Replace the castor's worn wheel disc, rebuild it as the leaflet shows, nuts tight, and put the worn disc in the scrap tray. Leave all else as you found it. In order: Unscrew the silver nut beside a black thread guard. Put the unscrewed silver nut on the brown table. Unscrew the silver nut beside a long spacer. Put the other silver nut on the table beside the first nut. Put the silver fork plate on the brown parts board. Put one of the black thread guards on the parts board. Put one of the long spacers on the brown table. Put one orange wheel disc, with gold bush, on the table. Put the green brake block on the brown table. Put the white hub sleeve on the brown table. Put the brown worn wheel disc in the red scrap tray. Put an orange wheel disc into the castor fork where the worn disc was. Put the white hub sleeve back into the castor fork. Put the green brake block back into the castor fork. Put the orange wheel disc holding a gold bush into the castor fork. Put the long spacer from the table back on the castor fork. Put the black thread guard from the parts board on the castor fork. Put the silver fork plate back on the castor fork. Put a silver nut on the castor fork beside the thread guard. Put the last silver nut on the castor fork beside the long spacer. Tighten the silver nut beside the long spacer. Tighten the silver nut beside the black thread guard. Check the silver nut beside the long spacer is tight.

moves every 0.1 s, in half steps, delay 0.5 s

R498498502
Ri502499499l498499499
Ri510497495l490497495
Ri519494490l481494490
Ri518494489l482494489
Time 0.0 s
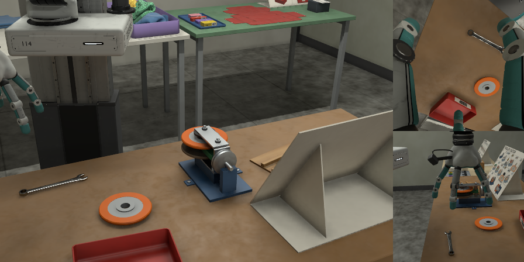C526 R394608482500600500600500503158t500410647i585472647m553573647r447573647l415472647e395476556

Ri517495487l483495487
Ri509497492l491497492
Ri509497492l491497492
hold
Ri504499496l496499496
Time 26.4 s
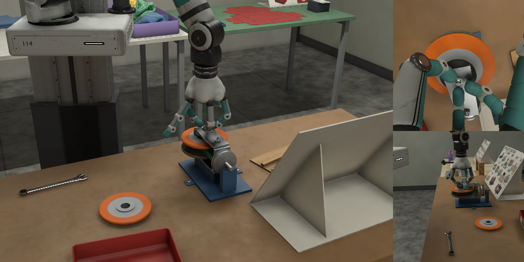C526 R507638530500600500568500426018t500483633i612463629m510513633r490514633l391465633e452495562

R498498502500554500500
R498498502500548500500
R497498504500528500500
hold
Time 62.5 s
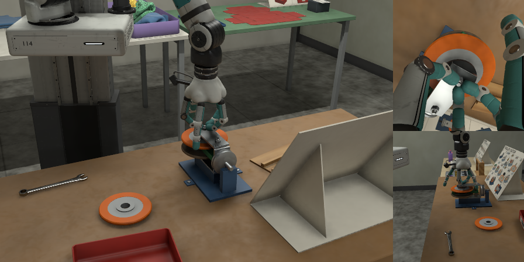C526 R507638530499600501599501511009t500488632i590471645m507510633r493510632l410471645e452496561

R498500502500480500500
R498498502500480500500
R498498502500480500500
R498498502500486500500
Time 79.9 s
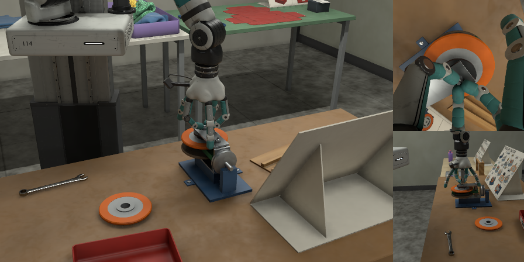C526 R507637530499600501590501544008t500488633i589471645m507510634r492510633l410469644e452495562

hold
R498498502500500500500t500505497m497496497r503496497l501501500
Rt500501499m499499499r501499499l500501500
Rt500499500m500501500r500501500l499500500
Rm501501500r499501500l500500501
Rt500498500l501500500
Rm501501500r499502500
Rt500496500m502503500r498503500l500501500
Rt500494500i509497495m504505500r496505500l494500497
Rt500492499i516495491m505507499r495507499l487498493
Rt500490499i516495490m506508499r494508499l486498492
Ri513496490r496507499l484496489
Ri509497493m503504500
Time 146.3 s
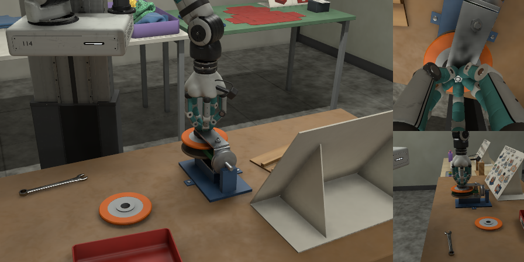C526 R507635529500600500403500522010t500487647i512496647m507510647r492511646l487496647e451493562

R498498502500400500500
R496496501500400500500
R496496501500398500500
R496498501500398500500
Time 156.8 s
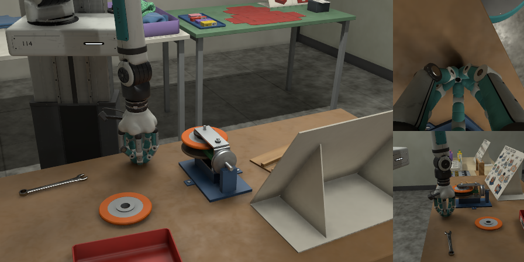C526 R463664534500600500591500542010t500488646i511497646m507510647r492511647l487496647e448501548

Rt501507497r506494496
hold
hold
Rt501504497i493502496m495493496r504496497l506502497
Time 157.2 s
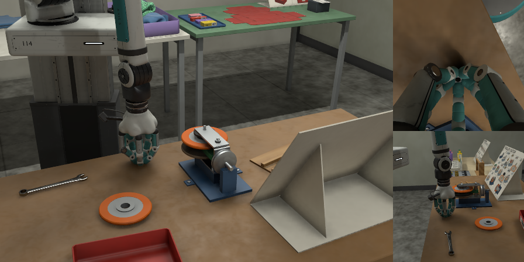C526 R463664534500600500591500542010t500487646i511497646m507510647r492511647l487496647e448501548

Rt500501499i498500499m499498499r501499499l501500499
Rt500499500i501500500m500501500r500501500l499500500
Rm501501500r499501500
Rt500499500i501500500
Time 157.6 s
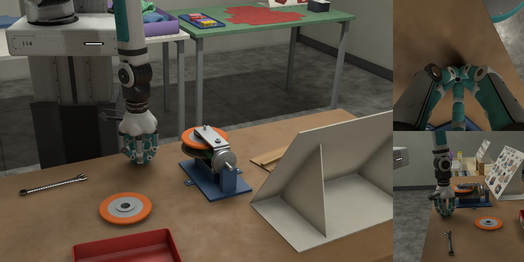C526 R463664534500600500591500542010t500488647i511496646m507510647r492511647l487496647e448501548

Rm501501500r499501500l499500500
Rt500496500i503499500m503503500r498503500l496499500
Rt500495499i505498499m504505499l495498499
Rm503504500
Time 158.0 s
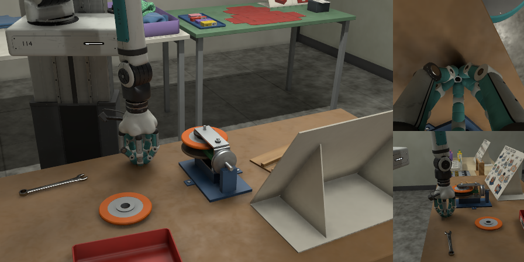C526 R463664534500600500591500542012t500486647i513496647m508511647r491512647l486495647e448501548

Rt500499500m501502500l499499500
R498498500t500498501i503499501m501502501r499502500l498499501
Rt500496500i504499501m502503500r498504500l497499500
hold
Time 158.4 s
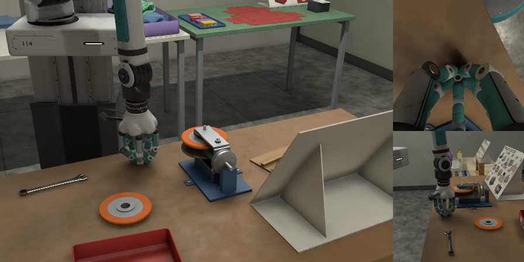C526 R463664534500600500591500542019t500482647i515495647m510514647r489514647l483495647e448501548

Rt500498500
Rr499501500
hold
hold
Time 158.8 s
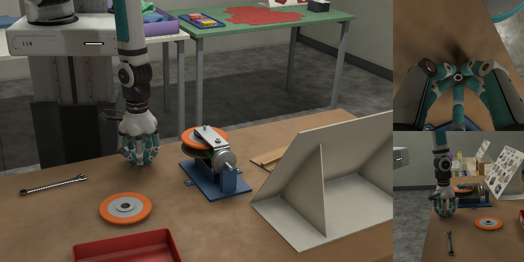C526 R463664534500600500591500542025t500479647i519494647m512517647r488516647l480493647e448501547

R498496502
R498492502
R498488502500502500500
R498486502500506500500
R498480502500510500500
R498476502500514500500
R500470502500518500500
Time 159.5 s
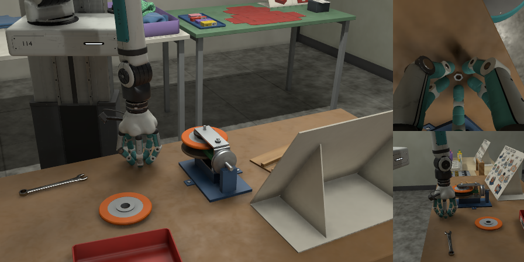C526 R463663534500600500591500542030t500477647i521493647m513519647r487519647l479493646e447500548

R500464500500522500500
R500456500500528500500
R496452501500532500500
R496450501500534500500
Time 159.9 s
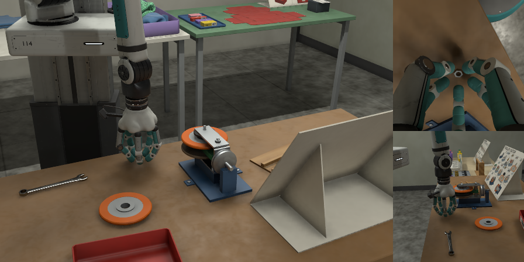C526 R463660534500600500593500537030t500477647i521493647m513519647r487519647l479493646e446497549

R496448499500536500500
R498444500500536500500
R500440500500536500500
R506440499500536500500
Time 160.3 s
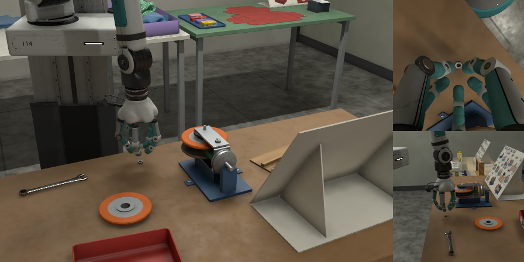C526 R463652534500600500598500519030t500477647i521493647m513519647r487519647l479493646e441490554

R515444496500536500500
R524450489500536500500
R533454484502536500500
R537464483502536500500
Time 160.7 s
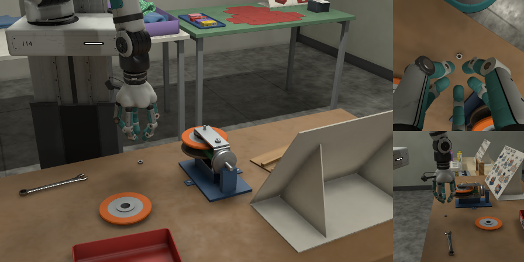C526 R463641534500600499600500493030t500477647i521493647m513519647r487519647l479493646e433482561

R543476480500536500500
R547486478500536500500
R554490477500536498500
R553492479500536498500
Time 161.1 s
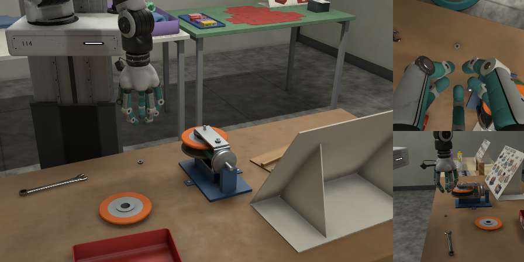C526 R467629532500600499594500466030t500477647i521493647m513519647r487519647l479493646e428478566

R551492483500536500500
R551494481500536500500
R552496477498536498500
R552496477498536498500
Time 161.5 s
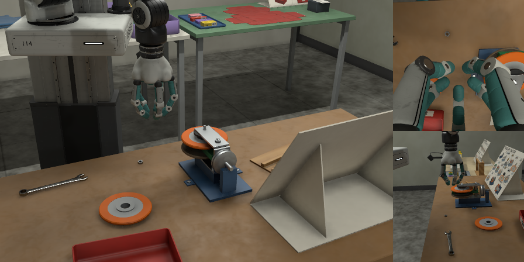C526 R477624527500600500581500442030t500477647i521493647m513519647r487519647l479493646e431480565

R552496477500536500500
R551498479500536500500
R551498481500536498500
R549498481500536498500
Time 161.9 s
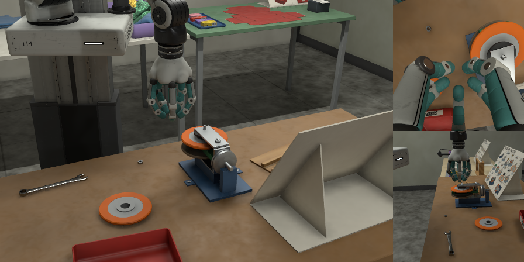C526 R489623523500600500563500422030t500477647i521493647m513519647r487519647l479493646e437483563

R547498480500536500500
R543502482498536500500
R536504485498534498500
R528512488500534498500
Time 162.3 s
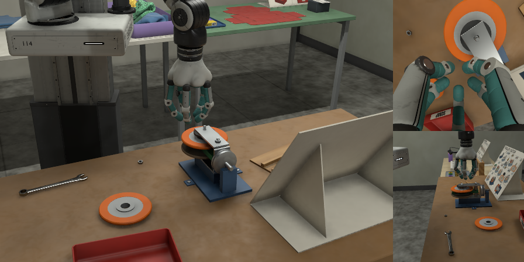C526 R500623518500600500539500408030t500477647i521493647m513519647r487519647l479493646e443489560

R520520491500532500500
R511524495498528500500
R504522501498522498500
R500516502500518498500
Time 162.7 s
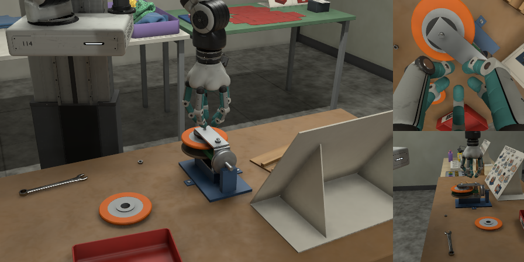C526 R511624513500600500513500401030t500477647i521493647m513519647r487519647l479493646e448494558

R498514502500514500500
R498508500500510500500
R500504502500506500500
hold
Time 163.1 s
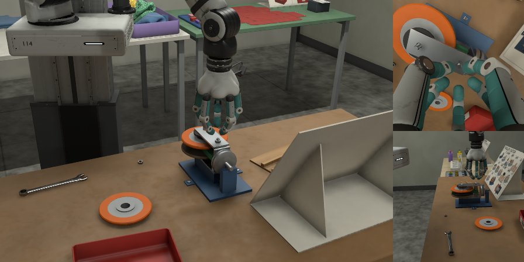C526 R515628511500600500491500400030t500477647i521493647m513519647r487519647l479493646e452499556

hold
hold
R498500502
R498502502
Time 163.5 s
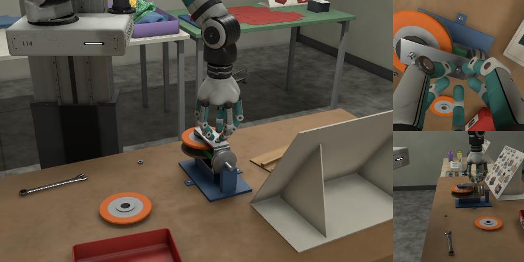C526 R515631511500600500481500402030t500477647i521493647m513519647r487519647l479493646e453500555

R497506504
R497508504
R497508504
R499506504
hold
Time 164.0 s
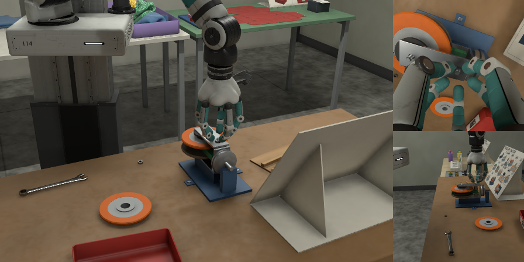C526 R515632511500600500481500402030t500477647i521493647m513519647r487519647l479493646e453501555

R498500502
hold
hold
hold
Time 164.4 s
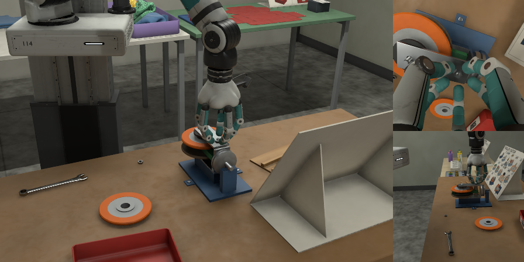C526 R515634512500600500481500402030t500477647i521493647m513519647r487519647l479493646e454502554

R498498502
R498500502
R498502502
hold
R497502504
R497502504
R498498502
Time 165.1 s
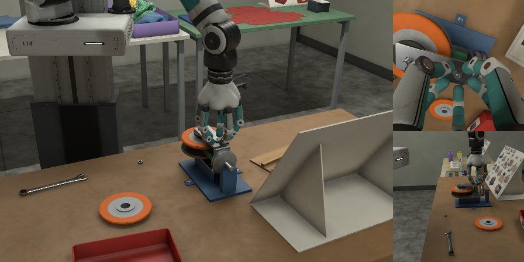C526 R515635512500600500481500402030t500477647i521493647m513519647r487519647l479493646e454502554

hold
hold
Ri501499500
hold
hold
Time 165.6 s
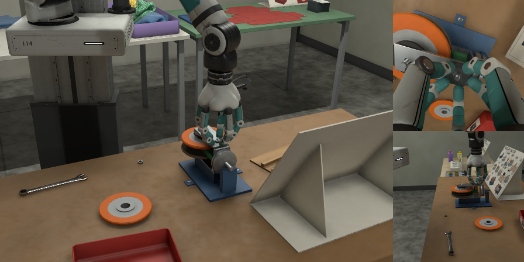C526 R515635512500600500481500402029t500477647i521494647m513519647r487519647l479493646e454502554

R497498504t500501500i499500500m500499500r501499500
R497496504m499499500l501501500
Rt500504498i494502497m496495497r504495497l505502498
R498496502t500508496i489504494m493490494r507490494l511504495
Rt500500501i501500501m500500501r499500501l499500501
Rt500497502i504499502m503503502r497503502l497499502
Rt500501500i499500500m500499500r500499500l501500500
Rt500500501i501500501m501501501r500501501l500500501
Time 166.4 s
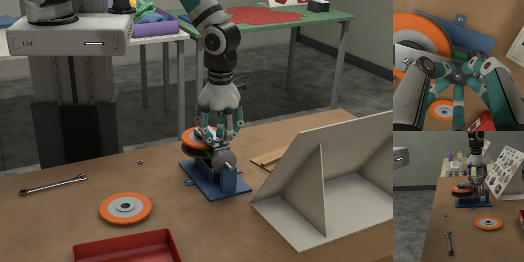C526 R515635512500600500481500402025t500479646i520493646m512517646r488517646l480494646e454502554

Rt500503499i497501499m498497499r502497499l503501499
Rt500499501i503499502m501502502r499502502l498499502
Rt500503500i499500501m499499501r501499501l501500501
Rt500504501i498501501m498498501r502498501l503501501
